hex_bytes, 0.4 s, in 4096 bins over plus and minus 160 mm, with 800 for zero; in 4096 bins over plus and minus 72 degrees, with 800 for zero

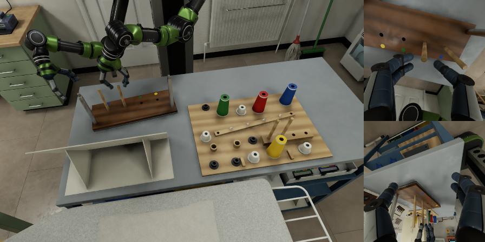R -569 718 757, 41 91 -6, 12 0 99, 110, tips 0 -65 146, 12 62 147, -12 63 147. L -309 654 703, 0 100 0, -94 0 -35, 40, tips 0 28 145, 12 -30 147, -12 -30 146. Base. Camera 813, -3 80 60, 100 4 0

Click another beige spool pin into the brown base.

800800800800800800201800800800800800800800800800800800800800800800B2B8008008008008137FD800800800800800800
